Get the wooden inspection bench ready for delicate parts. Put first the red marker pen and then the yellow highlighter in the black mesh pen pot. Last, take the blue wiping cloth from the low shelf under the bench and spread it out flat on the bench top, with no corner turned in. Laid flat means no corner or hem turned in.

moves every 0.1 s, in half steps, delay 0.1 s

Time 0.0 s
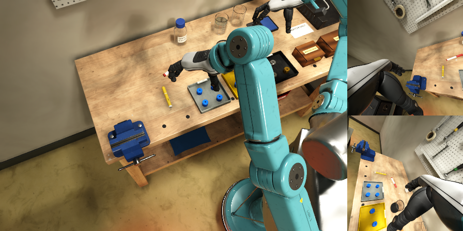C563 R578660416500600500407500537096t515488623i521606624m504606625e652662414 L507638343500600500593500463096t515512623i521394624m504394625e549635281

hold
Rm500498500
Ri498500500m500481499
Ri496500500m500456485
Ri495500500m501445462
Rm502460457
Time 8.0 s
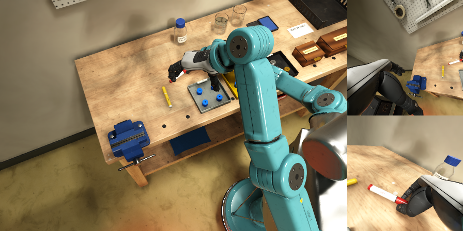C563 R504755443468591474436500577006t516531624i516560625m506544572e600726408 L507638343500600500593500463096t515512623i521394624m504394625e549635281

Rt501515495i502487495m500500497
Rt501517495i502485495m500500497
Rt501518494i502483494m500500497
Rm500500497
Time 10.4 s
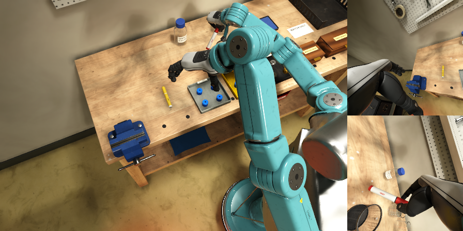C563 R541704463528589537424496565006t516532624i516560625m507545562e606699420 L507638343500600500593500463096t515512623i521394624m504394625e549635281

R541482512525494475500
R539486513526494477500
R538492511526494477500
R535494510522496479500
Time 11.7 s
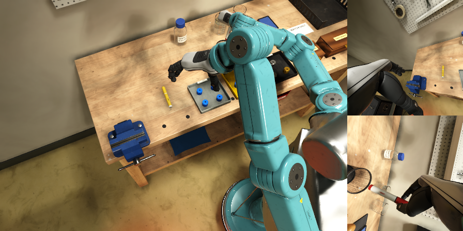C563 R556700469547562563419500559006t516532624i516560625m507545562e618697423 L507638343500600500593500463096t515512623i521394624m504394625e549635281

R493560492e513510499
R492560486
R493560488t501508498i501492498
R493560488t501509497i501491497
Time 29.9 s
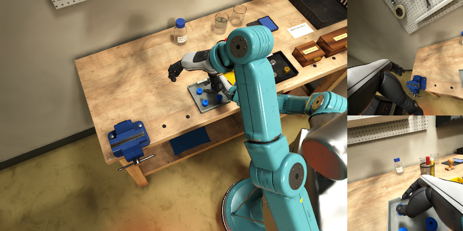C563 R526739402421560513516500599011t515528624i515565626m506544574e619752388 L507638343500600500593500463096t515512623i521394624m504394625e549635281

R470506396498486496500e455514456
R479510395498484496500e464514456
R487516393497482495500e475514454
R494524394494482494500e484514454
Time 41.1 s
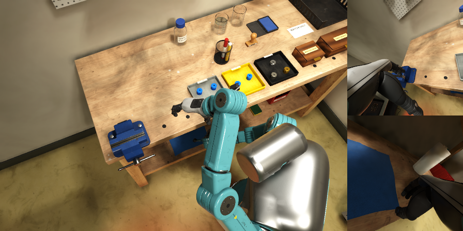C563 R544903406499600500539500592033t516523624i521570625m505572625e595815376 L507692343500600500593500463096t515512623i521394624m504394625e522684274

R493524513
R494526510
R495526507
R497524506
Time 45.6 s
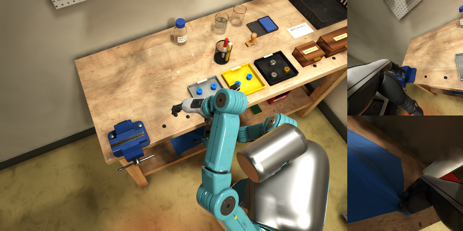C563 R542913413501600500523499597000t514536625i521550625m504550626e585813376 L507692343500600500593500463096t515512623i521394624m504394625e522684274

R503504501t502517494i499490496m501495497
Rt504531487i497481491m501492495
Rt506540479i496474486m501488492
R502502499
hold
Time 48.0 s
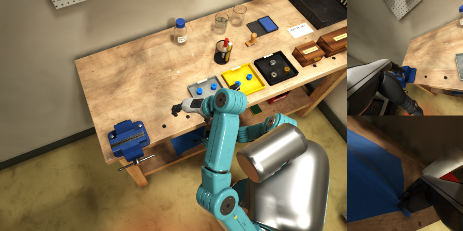C563 R541912411501600501523499597000t514538625i522548625m505548625e586814376 L507692343500600500593500463096t515512623i521394624m504394625e522684274

R493462454501496497500
R500464450500496496500
R508464443500496496500
R514466433498494496500
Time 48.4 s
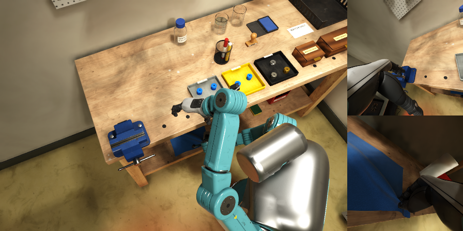C563 R540904401504600502520497598000t514538625i522548625m505548625e594816373 L507692343500600500593500463096t515512623i521394624m504394625e522684274

R520466425498494496500
R523462421500494496500
R526458422502494495500e537504480
R528454423502496495500e530504479
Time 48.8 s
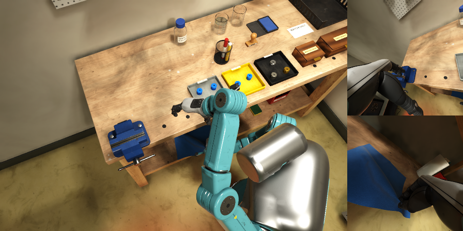C563 R544896386506600502516497599000t514538625i522548625m505548625e603817368 L507692343500600500593500463096t515512623i521394624m504394625e522684274

R529454427503498494500
R522458440503498494500
R516468455503498494500
R509484475
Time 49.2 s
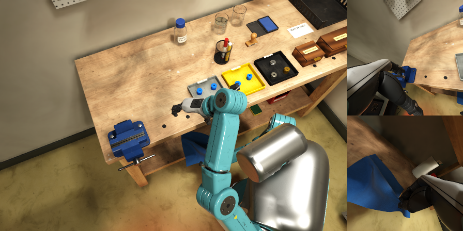C563 R550886371510599504513495599000t514538625i522548625m505548625e609818363 L507692343500600500593500463096t515512623i521394624m504394625e522684274

hold
hold
R500500500
hold
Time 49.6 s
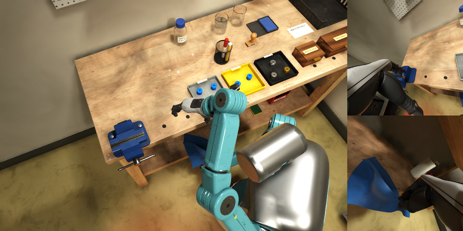C563 R551884368512599505512494599000t514538625i522548625m505548625e609818362 L507692343500600500593500463096t515512623i521394624m504394625e522684274

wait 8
R500498500 L500498500
R498492501e498492501 L502490499e506492499
R498480501e498480501 L504480498e511480499
R497470499501500502500e499470498 L506468499e514470497
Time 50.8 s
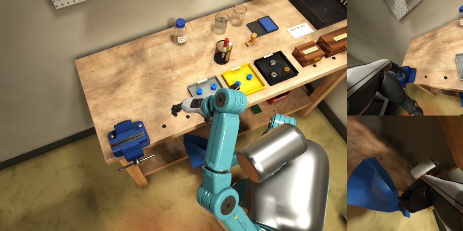C563 R551883368512599505512494599000t514538625i522548625m505548625e609818362 L507691343500600500593500463096t515512623i521394624m504394625e523684274

R499462498e503462496 L504460500e517464498
R500452500e503458496 L502452499501500502500e522460502
R501448502e505458497 L502448499e527458503
R500454500e503458496 L502454499e524460503
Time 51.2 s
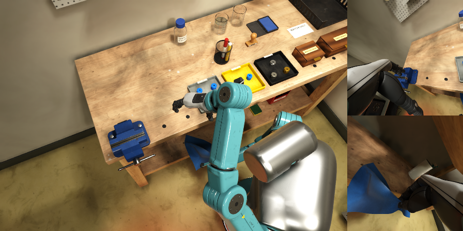C563 R550874368511599505513493599000t514538625i522548625m505548625e609810361 L508682343499600500593501463096t515512623i521394624m504394625e527676274

R500456500e503458496 L500456500e522462502
R500460500e500458496 L500460500e517462502
R500460500e502458495 L500460500e517462502
R500458500e503458496 L500458500e520462503
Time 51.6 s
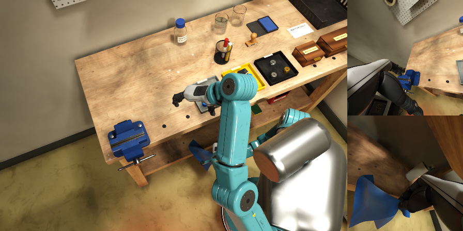C563 R550865368511599505513493599000t514538625i522548625m505548625e610801361 L508672343499600500593501463096t515512623i521394624m504394625e532667274

R500460500e501458497 L500460500e520462503
R500464500e500458496 L500464500e516464500
R500462500e501458497 L498462501e518464504
R500460500e503458496 L498462501e519464506
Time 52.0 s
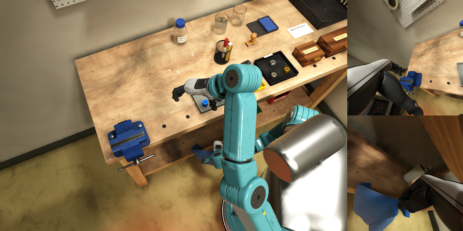C563 R550856368511599505512493599000t514538625i522548625m505548625e610792360 L509664343499600500593501463096t515512623i521394624m504394625e536659275

R500462500e502458495 L500462500e518464504
R502462499e502458495 L500462500e519464506
R500460500e501458497 L498460501e520464507
R500462500e501456497 L498460501e521464509
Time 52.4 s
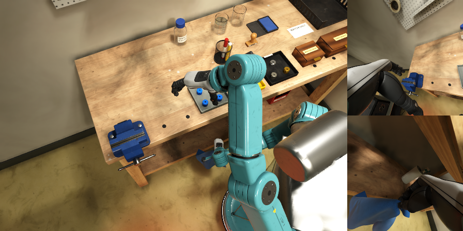C563 R550847368511599505513493599000t514538625i522548625m505548625e610783359 L508655343499600500593501463096t515512623i521394624m504394625e540651276

R500462500e500456496 L498464501e518466508
R500462500e502456495 L498464501e519466510
R502462499e502456495 L498462501500500500500e526466513
R502460499e500456496 L498462501e527468517
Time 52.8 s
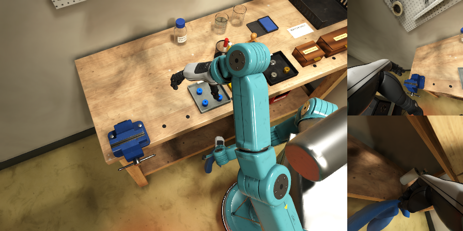C563 R550839368511599505512493599000t514538625i522548625m505548625e610773358 L508647343499600500593501463096t515512623i521394624m504394625e545643278

R502464499e500456496 L496464502500500500500e526468518
R500470500e497456495 L496470502e512466505
R500478500499500498500e494462494 L496480502e499470494
Re498480496 L496490500500500500500e499486498
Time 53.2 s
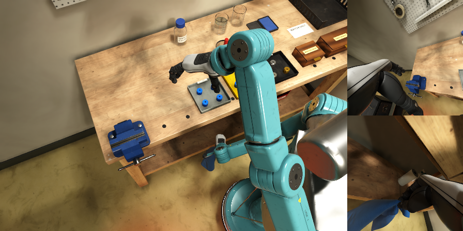C563 R551831368511599505513493599000t514538625i522548625m505548625e610764357 L507639343500600500593500463096t515512623i521394624m504394625e550636281

Le502498504
hold
R500498500 L502498499
hold
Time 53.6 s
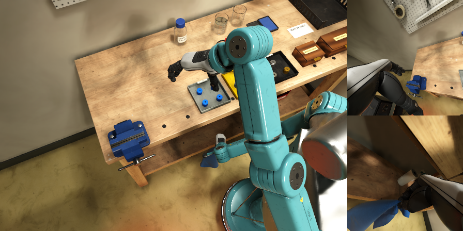C563 R551830368512599505512494599000t514538625i522548625m505548625e609761356 L507638343500600500593500463096t515512623i521394624m504394625e549635281

hold
hold
hold
hold
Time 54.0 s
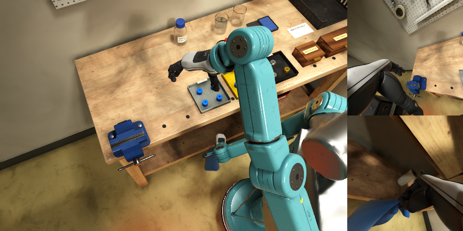C563 R551830368512599505512494599000t514538625i522548625m505548625e610761356 L507638343500600500593500463096t515512623i521394624m504394625e549635280

hold
hold
L500500500
hold
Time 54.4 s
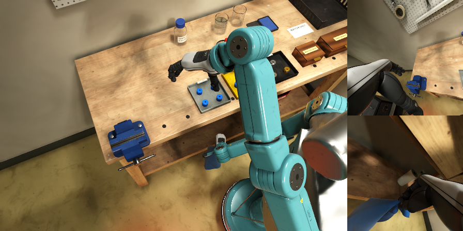C563 R551830368512599505512494599000t514538625i522548625m505548625e610761356 L507638343500600500593500463096t515512623i521394624m504394625e549635280

hold
hold
hold
hold
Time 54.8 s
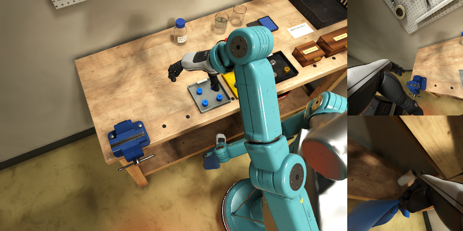C563 R551830368512599505512494599000t514538625i522548625m505548625e610761356 L507638343500600500593500463096t515512623i521394624m504394625e549635280

hold
hold
hold
hold
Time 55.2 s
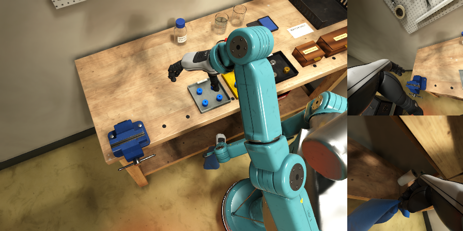C563 R551830368512599505512494599000t514538625i522548625m505548625e610761356 L507638343500600500593500463096t515512623i521394624m504394625e549635280

hold
hold
hold
hold
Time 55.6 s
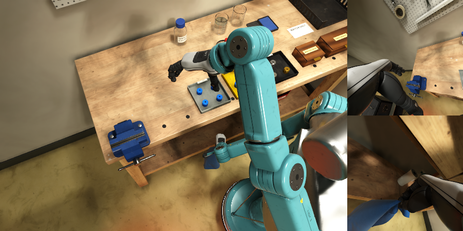C563 R551830368512599505512494599000t514538625i522548625m505548625e610761356 L507638343500600500593500463096t515512623i521394624m504394625e549635280

hold
hold
hold
hold
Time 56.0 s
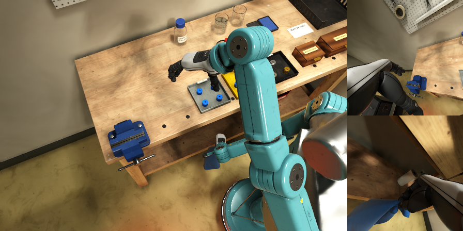C563 R551830367512599505512494599000t514538625i522548625m505548625e610761356 L507638343500600500593500463096t515512623i521394624m504394625e549635280

hold
hold
hold
hold
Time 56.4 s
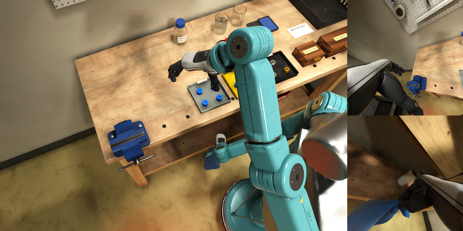C563 R551830367512599505512494599000t514538625i522548625m505548625e610761356 L507638343500600500593500463096t515512623i521394624m504394625e549635280

hold
hold
hold
hold
hold
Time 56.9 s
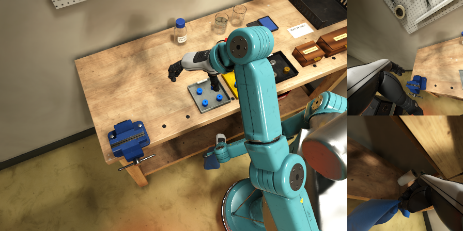C563 R551830367512599505512494599000t514538625i522548625m505548625e610761356 L507638343500600500593500463096t515512623i521394624m504394625e549635280

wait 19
R497494499501492502500 L498502496494508501500t500497501i500503501m500504500
R496486497502484504500 L496506493487518505500t500491501i500509501m500509500
R494478494503478505500 L493512492481524508500t500488501i500511501m500512500
R492472493504472507500 L491514491480528509500t500488500i500512500m500512500
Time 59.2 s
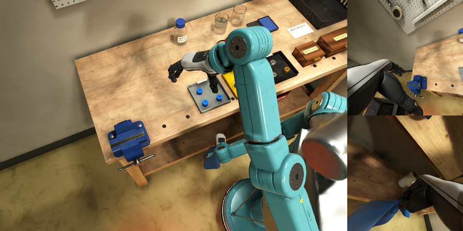C563 R550829367510599506507493600000t514538625i522548625m505548625e611761357 L506639342498600495590500457095t515508624i521399625m504398625e548635280

R491468491505466509500 L491516491483526507500t500489500i500511500m500512500
R492468490505464509500 L491516491487520505500t500488500i500511500m500512500e481496478
R492466489507464508500 L492518493490514503500t500498500i500501500m500503500e486496483
R492464489507464508500 L494516497494508501500t500489500i500505500m500502500e484502484
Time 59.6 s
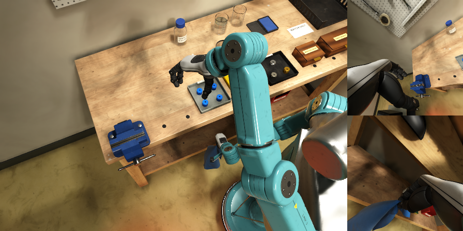C563 R548822366502599511483489598000t514538625i522548625m505548625e618761363 L504642340490598484581498442064t515493625i521414626m504414625e544634276

R492464490505464509500 L492518498499504498500t500499500i500502500m500502500
R493464492505464509500 L490518499501502497500t500496500i500504500m500505500
R493464492507464508500 L490518499503500496500t500501500i500501500m500502500
R494462494507464508500e517484548 L492518502504500495500t501485498i500510499m500504499
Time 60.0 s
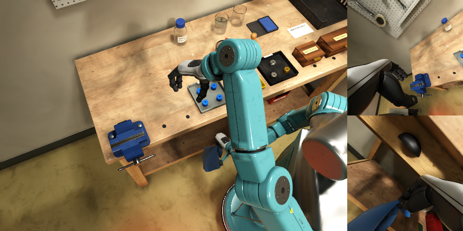C563 R546814363492599515458483589000t514538625i522548625m505548625e623760370 L502646339490598482579497438056t515488625i521417626m504417625e540635273

R494462494505464509500 L490518503506500494500t500499500i500502500m500502500
R494460494505464509500 L489518501506498494500t500493499i500506499m500505499
R496458493505464509500 L489518501508498493500t499506500i500497500m500500501
R496458493507464508500 L489516501509498495500i500498500
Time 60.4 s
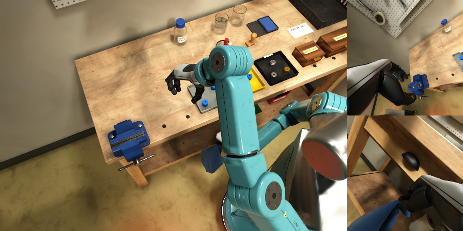C563 R545805362482597516437476574000t514538625i522548625m505548625e627756380 L500650340494599485579496439045t516482624i521423625m504421625e536637270

R493458492508464510500 L489518501509498495500
R492456490508464510500 L488520502511498494500
R492456489507464508500e505468547 L489520504512498493500
R490456490508464510500e500466546 L489520504512496493500
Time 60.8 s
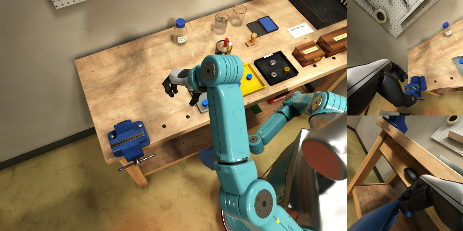C563 R543796360471595515421468553000t513538625i522548625m505548625e631751389 L498654341498600492580497439050t515486624i521421625m504420626e531639266

R485454490508464510500 L488520502512496493500
R481454490509464509500 L488520502514496492500
R477456487512466509500 L488520502517496493500
R473454488513466511500 L488522502517496493500
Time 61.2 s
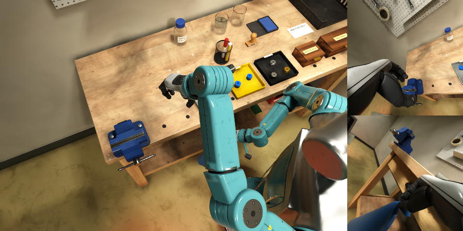C563 R539786358462592512413460528000t513539625i522548625m505548625e630744398 L496658342503600502581499442050t515486624i521421625m504420626e526642262

R468452488513466511500 L488524502516496491500
R465452487513468511500 L488524502516494491500
R463452486514468513500 L488524502517494493500
R463450486515468515500 L488526502519494492500
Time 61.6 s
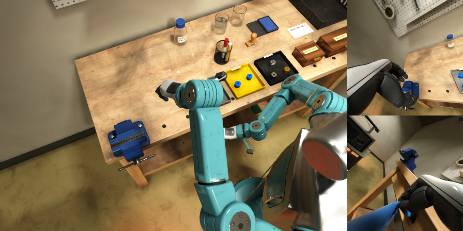C563 R532775355452587510413451501000t513539625i521547625m505548625e627739404 L493663343509599514583501445050t515486624i521421625m504420626e521646256

R463448486513468516500e472470524 L488526502520494491500
R465446485513470516500e472468524 L488526502520494491500
R467444486514470517500 L485526501520494491500
R473442485515470519500 L487526501519494489500
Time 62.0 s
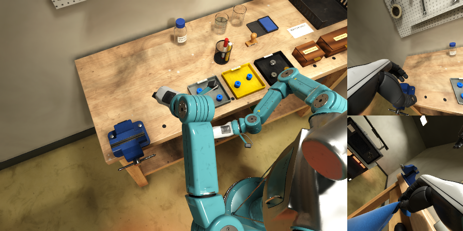C563 R524764351440580507421443475000t513539625i521547625m505548625e621733409 L491669344513595529586503449050t515486624i521421625m504420626e516651250

R475442484513470520500 L487526501519494489500
R478440485513470520500 L486526503519494489500
R483436486513472520500 L485528501520494491500
R488432486512472521500 L487528501522496490500
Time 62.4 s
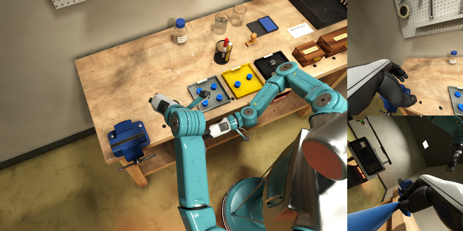C563 R518750348428570500438437453000t513539625i521547625m505548625e617726412 L488674345519588543588504453050t515486624i521421625m504420626e511658244

R491430487512472523500 L487528501523496488500
R492426490512472523500 L484528500523496488500
R497420495511472524500 L484528500523496488500
R502416499511474524500 L484528500524496489500
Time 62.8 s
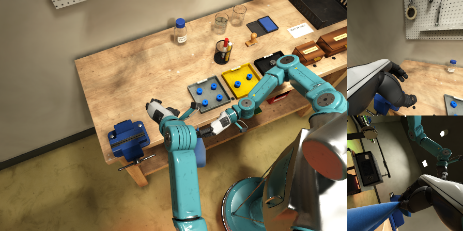C563 R515734345419558490461434435000t513538625i521547625m505548625e615719416 L485680346524578558590504457050t515486624i521421625m504420626e508666238

R504412503512474526500 L484530500525498487500
R505410504512474526500 L483532498525498487500
R506406511513476525500 L485534497526498486500
R507402517514478526500 L488534500526498486500
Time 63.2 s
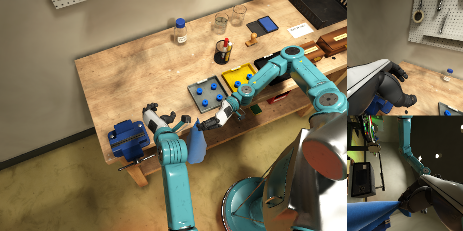C563 R516715345412543478487436424000t513538625i521547624m505548625e615709420 L481686346530564571592502460050t515486624i521421625m504420626e506676233

R504398523514478526500 L493536499526500486500
R497398531514480526500e499468507 L496538502527500487500
R492398536512484526500 L499538503526500486500
R491402542511486524500 L504536503526502486500
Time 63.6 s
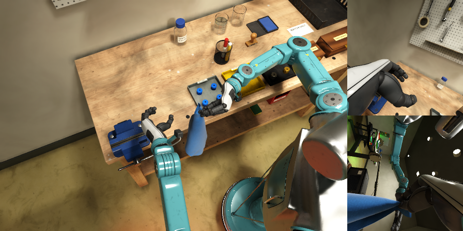C563 R516692349410529468512445417000t512538625i521547624m505548625e616699422 L480693347535545582592501461050t515486624i521421625m504420626e505688228

R490402544508488523500 L505534502526502486500
R489402547508490523500 L508534502525502487500
R487404548506492524500 L511532503523502488500
R490410549506492524500 L513532502523502488500
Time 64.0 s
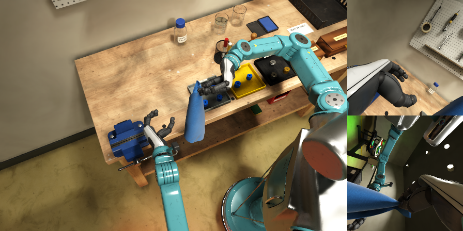C563 R514670359409516461528455416000t512539625i521547624m505549625e613694422 L481700347540524589591499459050t515486624i521421625m504420626e507699226

R491426542504494520500 L513528502519500489500
R491446530501496515500 L510520501514500492500
R495472516500498509500 L504510500509500495500
hold
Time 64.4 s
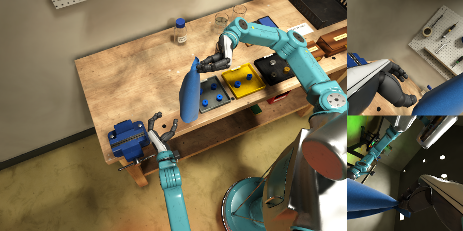C563 R513653367410504457539462416000t512539625i521547624m505549625e607691421 L484705348542508591591497458050t515486624i521421625m504420626e509708226

hold
Rm501487493
hold
hold
